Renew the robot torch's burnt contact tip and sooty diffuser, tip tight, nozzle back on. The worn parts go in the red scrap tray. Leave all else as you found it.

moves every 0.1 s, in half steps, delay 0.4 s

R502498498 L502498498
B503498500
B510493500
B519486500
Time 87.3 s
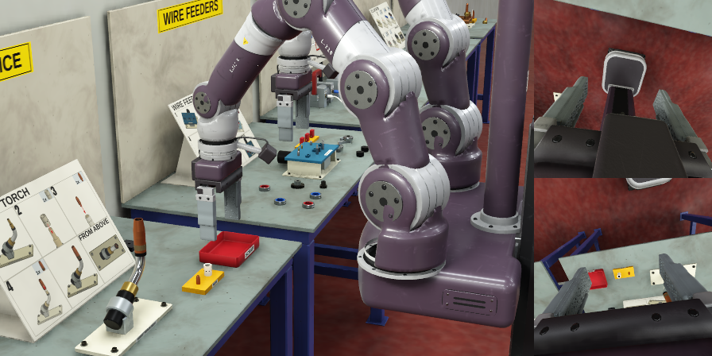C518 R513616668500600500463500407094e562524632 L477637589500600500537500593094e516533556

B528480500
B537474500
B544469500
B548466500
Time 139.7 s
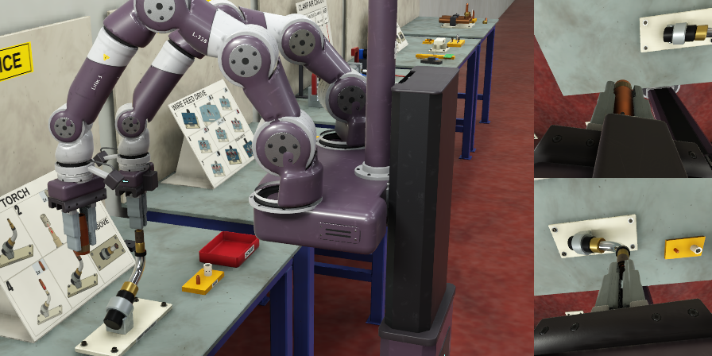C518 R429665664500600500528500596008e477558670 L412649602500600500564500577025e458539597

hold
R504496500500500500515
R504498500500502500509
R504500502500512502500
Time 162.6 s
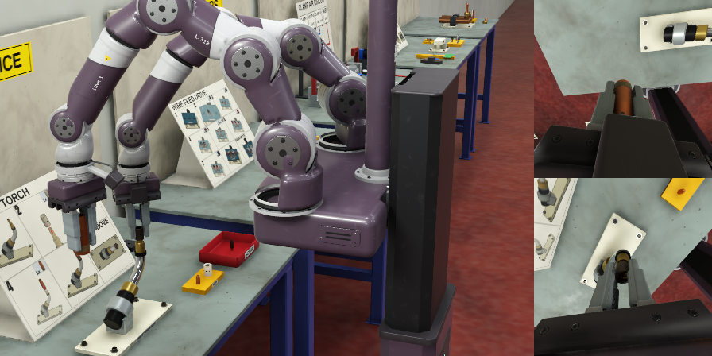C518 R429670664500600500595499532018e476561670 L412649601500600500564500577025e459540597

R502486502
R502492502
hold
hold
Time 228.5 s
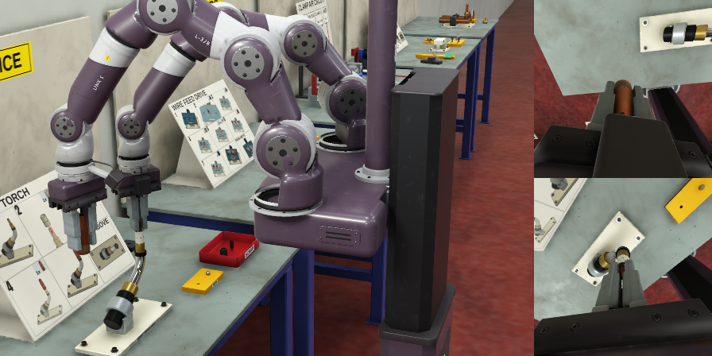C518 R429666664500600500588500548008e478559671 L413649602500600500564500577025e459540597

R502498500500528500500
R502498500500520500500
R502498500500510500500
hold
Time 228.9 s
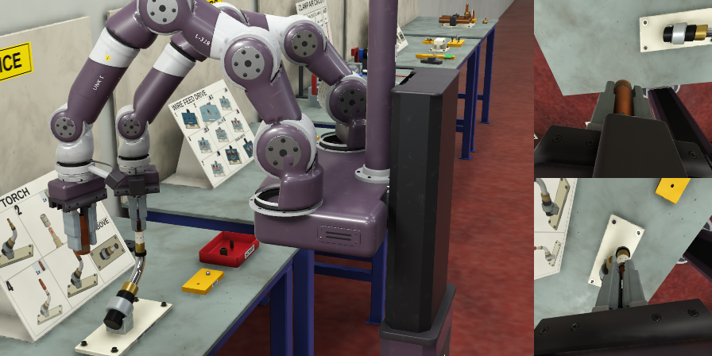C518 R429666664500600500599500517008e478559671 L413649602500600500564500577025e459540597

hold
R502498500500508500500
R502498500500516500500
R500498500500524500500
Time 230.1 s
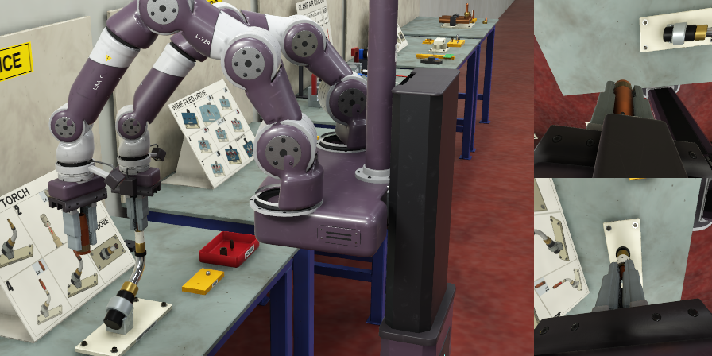C518 R429666664500600500594500465008e478559671 L413649602500600500564500577025e459540597

hold
hold
R500498500500508500500
R500498500500516500500
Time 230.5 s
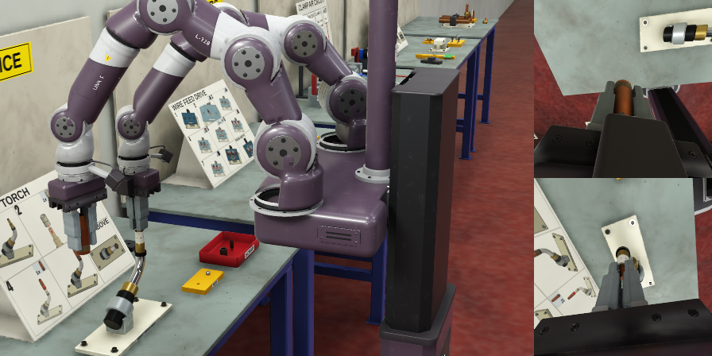C518 R429666664500600500585500448008e478559671 L413649602500600500564500577025e459540597

R500498500500524500500
R500498500500534500500
R500498500500542500500
R500498500500548500500
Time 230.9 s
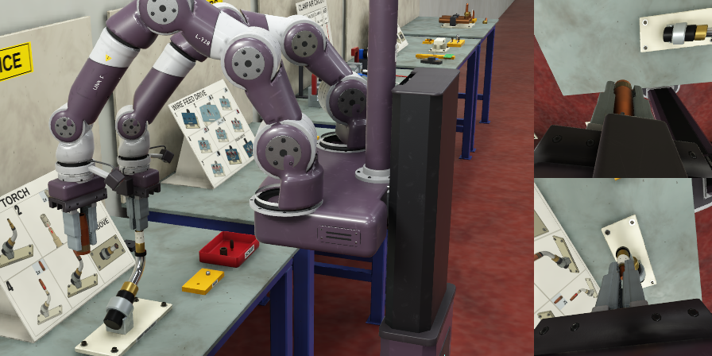C518 R429666664500600500583500444008e478559671 L413649602500600500564500577025e459540597

R500498500500544500500
R500498500500536502500
R500498500498528502500
R500498500498520500500
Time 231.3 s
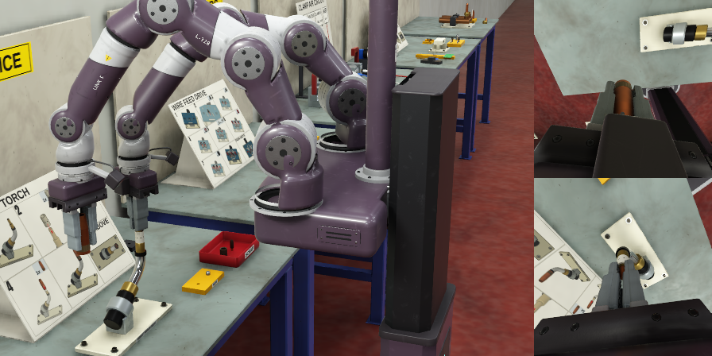C518 R429666664501600500565500424008e478560671 L413649602500600500564500577025e459540597

R500498500500512500500
hold
hold
R500498500500506502500
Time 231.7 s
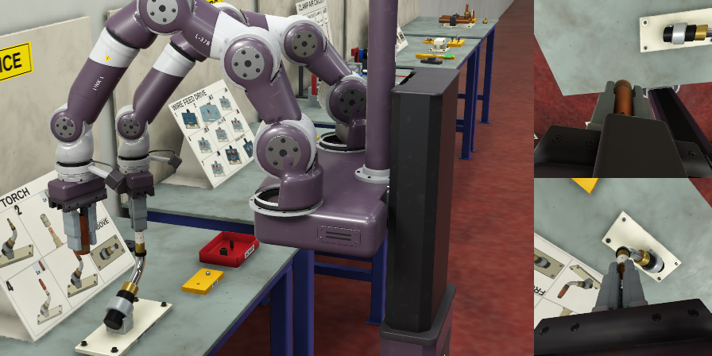C518 R429666664501600500543500410008e478559671 L413649602500600500564500577025e459540597

R500498500500516502500
R500498500498524500500
R500498500500532502500
R502498500500542502500
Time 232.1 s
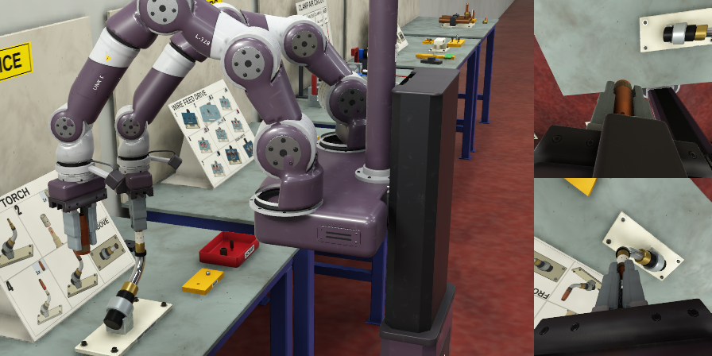C518 R429666664501600500539500408008e478560671 L413649602500600500564500577025e459540597

R502498500500548500500
R502498500500544500500
R502498500500538502500
R502498500498530502500
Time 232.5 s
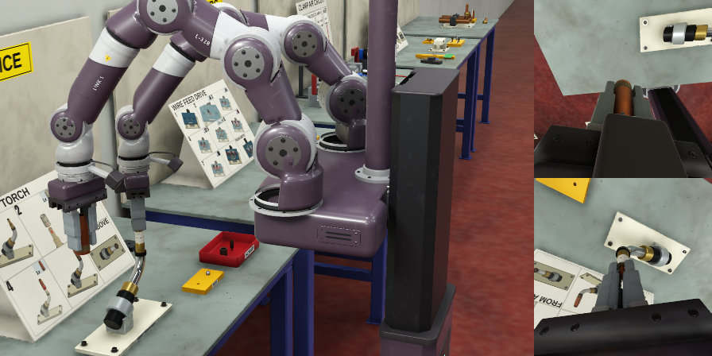C518 R429666664500600500520500402008e478559671 L413649602500600500564500577025e459540597

R502498500498520500500
R502498500500510500500
hold
hold
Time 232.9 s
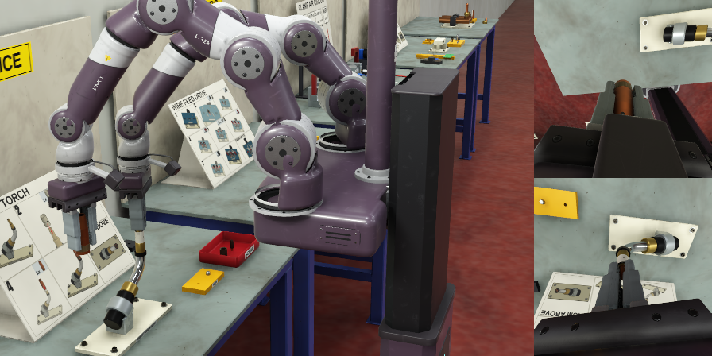C518 R429666664500600500488500401008e478559670 L413649602500600500564500577025e459540597

R502498502500508500500
R502498502500516500500
R504498502500526500500
R504498502500534500500
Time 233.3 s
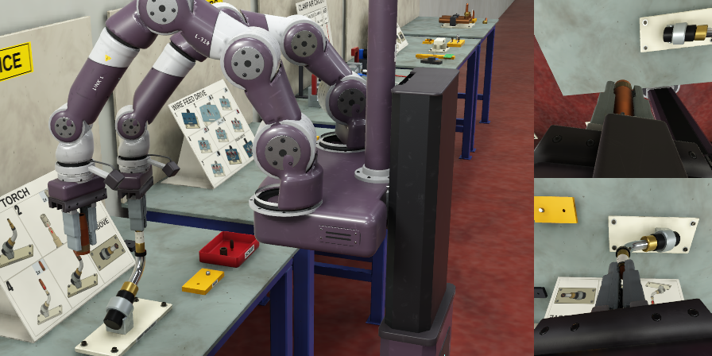C518 R429666664500600500482500402008e478559671 L413649602500600500564500577025e459540597

R502498500500542500500
R502498500500548500500
R502498500500546502500
R502498500500538502500
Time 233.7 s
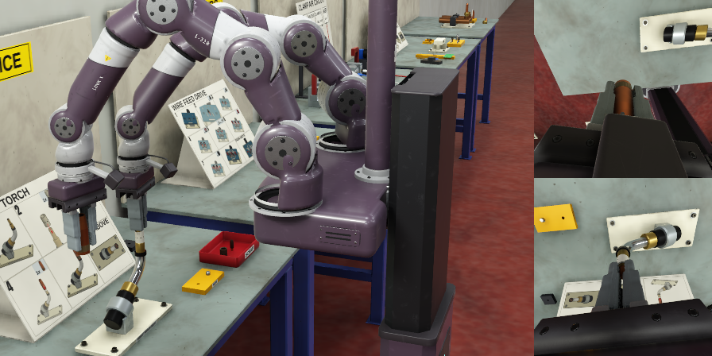C518 R429666664500600500468500405008e478559671 L412649602500600500564500577025e459540597

R504498500500528500500
R504498500500520500500
R502498502500512500500
hold
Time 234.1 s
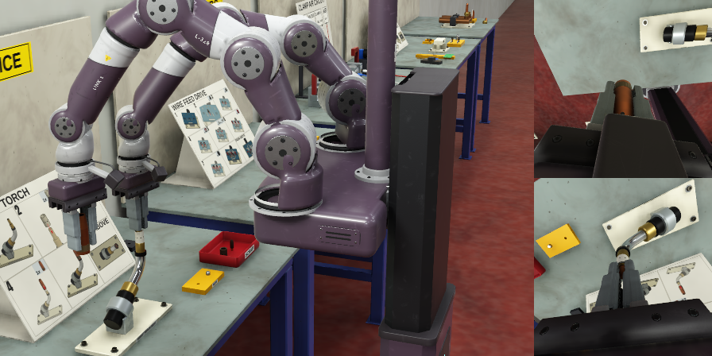C518 R429666664500600500441500419008e478559671 L413649602500600500564500577025e459540597

hold
hold
R502498500500506500500
R502498502500514500500
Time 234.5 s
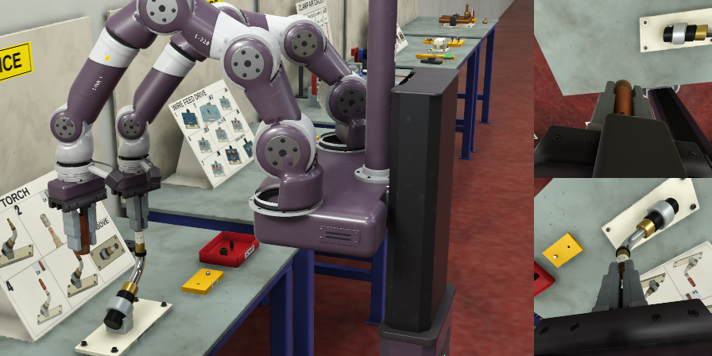C518 R429666664500600500429500429008e478559671 L413649602500600500564500577025e459540597

R502498502500522500500
R502498502500528500500
R502498500500532500500
R502498500500530500500
R502498500500524502500
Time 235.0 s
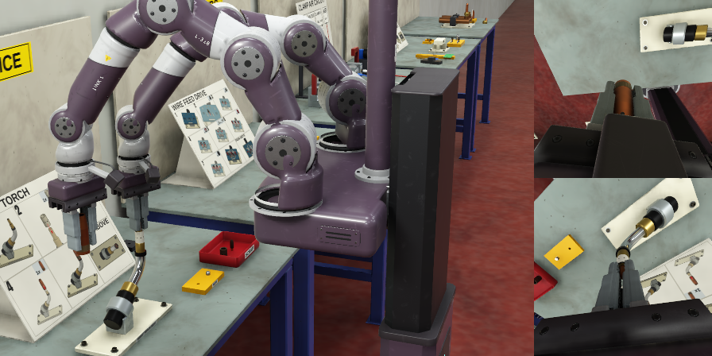C518 R429666664500600500427500431008e478559671 L413649602500600500564500577025e459540597

R500498500500518502500
R502498500500510500500
hold
hold
